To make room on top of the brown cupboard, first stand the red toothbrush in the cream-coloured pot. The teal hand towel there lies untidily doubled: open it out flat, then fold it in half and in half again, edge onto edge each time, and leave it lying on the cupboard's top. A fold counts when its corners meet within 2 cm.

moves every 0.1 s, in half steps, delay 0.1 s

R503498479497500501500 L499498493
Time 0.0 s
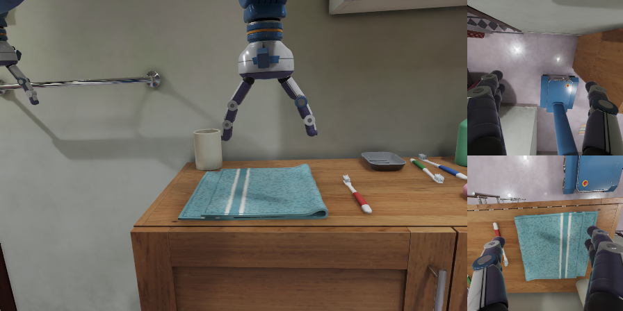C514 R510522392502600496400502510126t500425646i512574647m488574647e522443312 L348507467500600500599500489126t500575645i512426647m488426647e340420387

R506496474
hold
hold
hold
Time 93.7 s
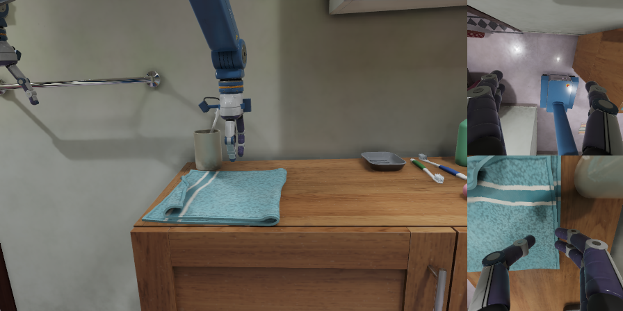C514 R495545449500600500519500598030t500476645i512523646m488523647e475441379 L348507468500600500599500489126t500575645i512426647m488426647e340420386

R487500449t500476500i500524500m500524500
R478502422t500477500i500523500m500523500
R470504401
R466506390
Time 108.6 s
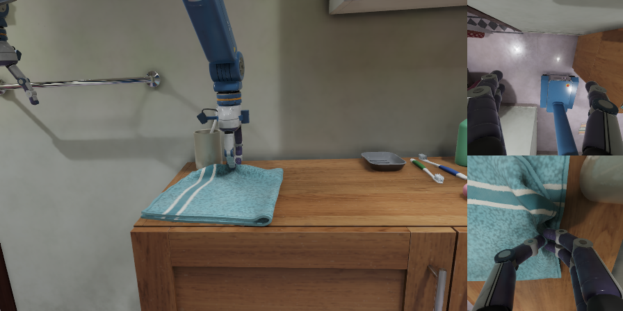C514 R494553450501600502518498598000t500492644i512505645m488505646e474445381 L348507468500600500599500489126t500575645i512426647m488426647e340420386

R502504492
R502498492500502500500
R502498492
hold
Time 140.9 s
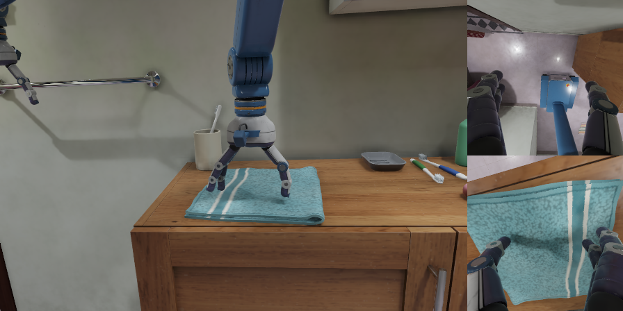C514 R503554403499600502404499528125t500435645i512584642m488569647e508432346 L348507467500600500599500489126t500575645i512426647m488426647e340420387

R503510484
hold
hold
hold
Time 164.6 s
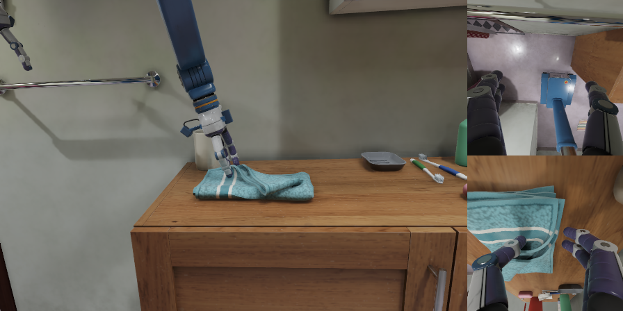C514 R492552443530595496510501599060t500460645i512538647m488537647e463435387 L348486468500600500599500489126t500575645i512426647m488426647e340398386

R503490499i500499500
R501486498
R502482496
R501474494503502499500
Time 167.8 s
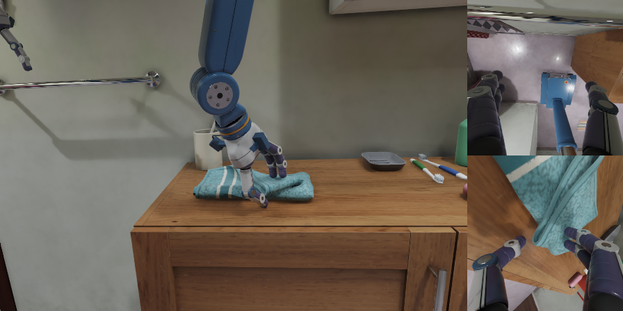C514 R512553405541585533546450573060t500461646i512538647m488538647e501425363 L348486468500600500599500489126t500575645i512426647m488426647e340398386

R503500493
hold
hold
R504500495t500505500i500495500m500495500
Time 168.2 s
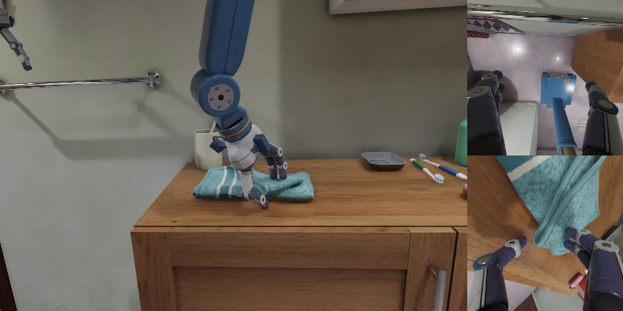C514 R512553405541585533546450573059t500462645i512538647m488538647e501425363 L348486467500600500599500489126t500575645i512426647m488426647e340398386

R505498498
R507498503t500505500i500495500m500495500
R507498503t500505500i500495500m500495500
R507496503t500505500i500495500m500495500
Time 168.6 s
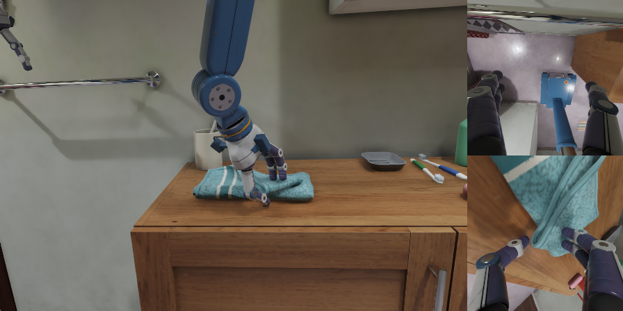C514 R513554406541585533546450573050t500467646i512533647m488534647e501425364 L348486468500600500599500489126t500575645i512426647m488426647e340398386

R506494501t500505500i500495500m500495500
R506492501t500505500i500495500m500495500
R507492499t500505500i500495500m500495500
R505492498t500505500i500495500m500495500
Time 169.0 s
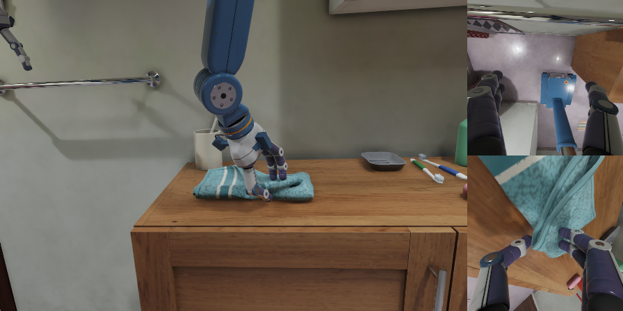C514 R513553408541585533546450573038t500473646i512528647m488528647e500425364 L348486467500600500599500489126t500575645i512426647m488426647e340398386

R504492497t500505500i500495500m500495500
R504492495t500505500i500495500m500495500
R503492495t500505500i500495500m500495500
R503492493t500505500i500495500m500495500
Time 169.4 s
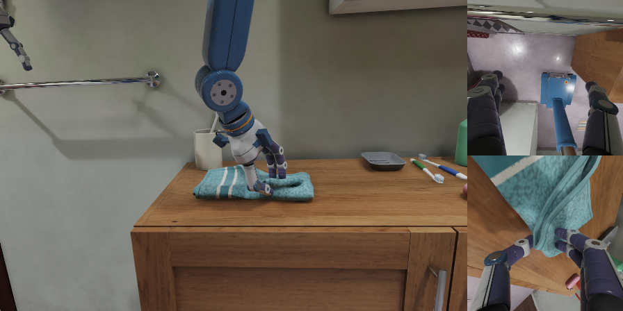C514 R513551409541585533546450573026t500479646i512522647m488522647e500424364 L348486468500600500599500489126t500575645i512426647m488426647e340398386

R502494492t500505500i500495500m500495500
R503496490t500505500i500495500m500495500
R501498489t500505500i500495500m500495500
R502500487t500505500i500495500m500495500
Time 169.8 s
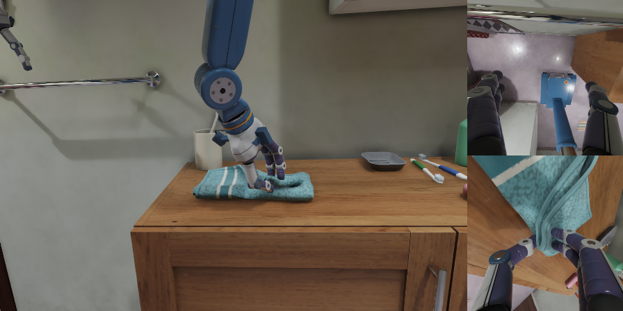C514 R513551409541585533546450573014t500485646i512516647m488516647e501423363 L348486468500600500599500489126t500575645i512426647m488426647e340398386

R500500487t500505500i500495500m500495500
R502500487t500505500i500495500m500495500
R501500489t500505500i500494500m500495500
Rt500506500i500494500m500494500
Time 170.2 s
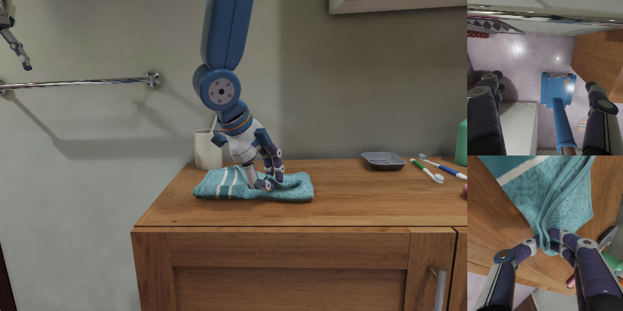C514 R513551408541585533546450573005t500489646i512512647m488512647e501423363 L348486467500600500599500489126t500575645i512426647m488426647e340398386

Rt500506499i500493499m500494499
Rt500502499i500492499m500493499
Ri500496498m500492498
Rm500492499
Rm500492499
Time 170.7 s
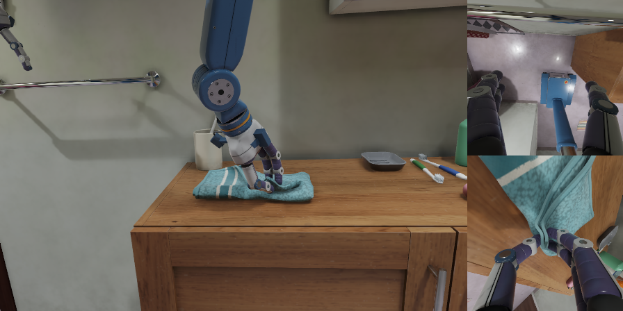C514 R512551407541585533546450573004t500488647i512510648m488508648e501424363 L348486468500600500599500489126t500575645i512426647m488426647e340398386

Rm500492499
Rt500516493i500488495m500488494
Rt500527485i500479490m500480488
Rt500535478i500473486m500474484
R504498491
R505498489
hold
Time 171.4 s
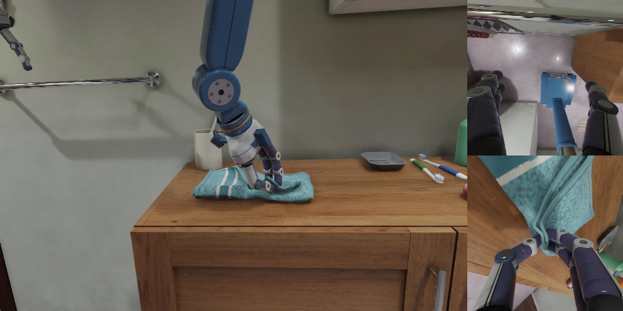C514 R513551407541585533546450573001t500489646i512508647m488507648e501424363 L348486468500600500599500489126t500575645i512426647m488426647e340398386

hold
hold
R512488499489500504500
R519478507480500508500
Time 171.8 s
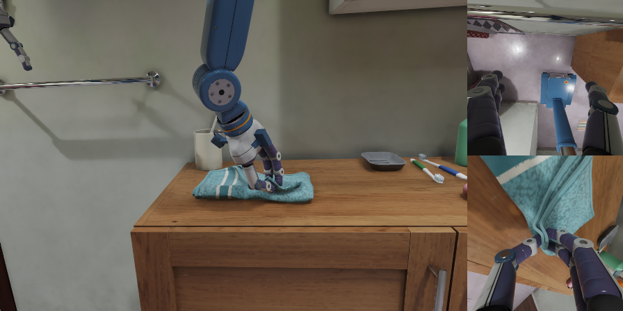C514 R513551407541586532546450573001t500489646i512508647m488507648e501424362 L348486468500600500599500489126t500575645i512426647m488426647e340398386

R523474516479500512500
R526478519478500514500
R532484526478500514500
R532488535480500513500
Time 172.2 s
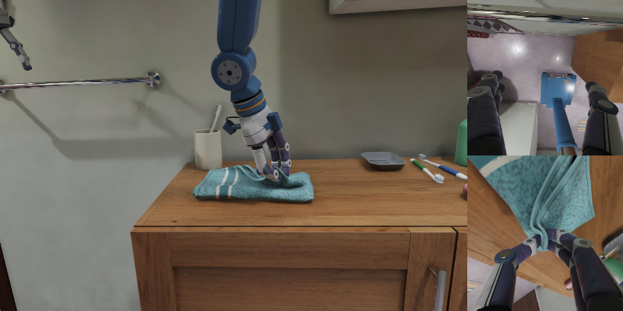C514 R519547413532593517550468581001t500489646i512507647m488507648e501419361 L348485467500600500599500489126t500575645i512426647m488426647e340398386

R534496539481500511500
R537502538484500510500
R538506536487500509500
R538508536491500509500
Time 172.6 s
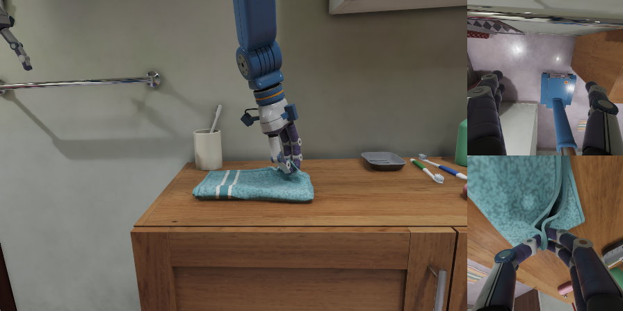C514 R527548423525597506552482583001t500489646i512507647m488506648e496425369 L348485468500600500599500489126t500575645i512426647m488426647e340398386

R537510534493500510500
R533510532496500509500
R522504519497500505500
R508498502499500502500
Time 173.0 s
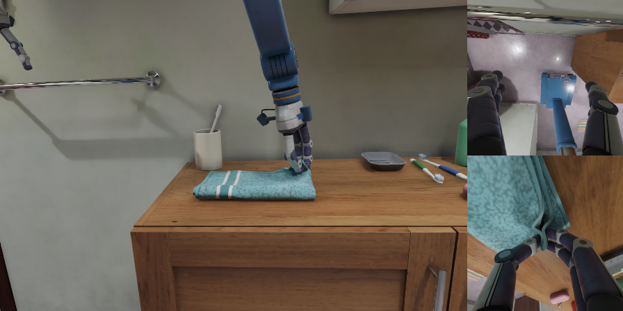C514 R533550431519598502553488584001t500489646i512507647m488506647e493434373 L348485468500600500599500489126t500575645i512426647m488426647e340398386

hold
hold
hold
hold
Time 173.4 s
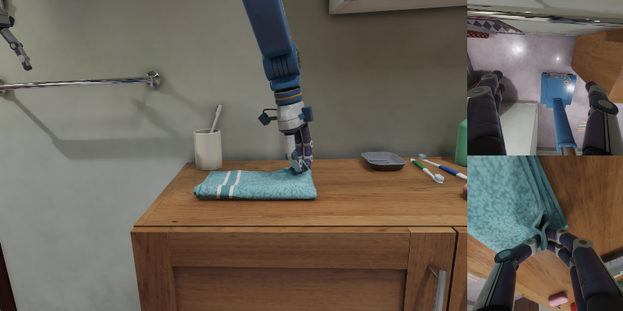C514 R533550432518598502553488584001t500489646i512507647m488506647e493437374 L348485467500600500599500489126t500575645i512426647m488426647e340398386

R502496492
hold
hold
R501494489
